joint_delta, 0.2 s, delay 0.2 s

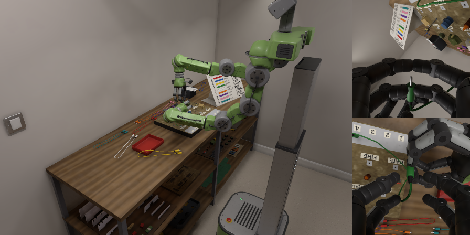R joints -27 52 36 15 61 -134 -22, 591 111 254, -14 14 -98, -17 97 16, 31, tips 19 -23 147, 18 24 147, -18 24 147, -18 -24 147. L joints 19 5 30 61 124 -124 -93, 550 100 214, 17 -97 -16, 74 24 -63, 0, tips 18 6 130, 18 -4 130, -18 -11 128, -18 11 128. Torso joints 823. Base. Camera -244 1390 921, 50 -73 -47, -83 -56 0

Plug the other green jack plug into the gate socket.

R500509481507490514490493t500505499i500495499m500494499r500505499 L500500500500501500500501t500494496i500511493m500508496r500492496 B500500500
